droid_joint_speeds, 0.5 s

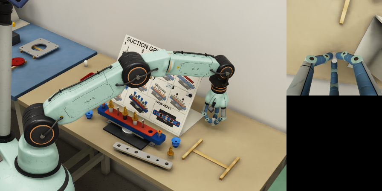R joints 19 48 45 4 77 -110, 611 -212 902, -1 1 -100, 0 100 1, 10, tips 0 -12 145, 11 6 145, -13 7 146. Torso joints 191. Base. Camera -428 -1112 1966, 49 65 -58, 81 -59 2

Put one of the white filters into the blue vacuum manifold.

[0.17, -0.60, 0.93, 0.05, -0.32, -0.06, 1.00, 0.000, 0.000, 0.000, 0.000, 0.000, 0.000, 0.000, 0.000, 0.000, 0.000, 0.000, 0.000, 0.000]
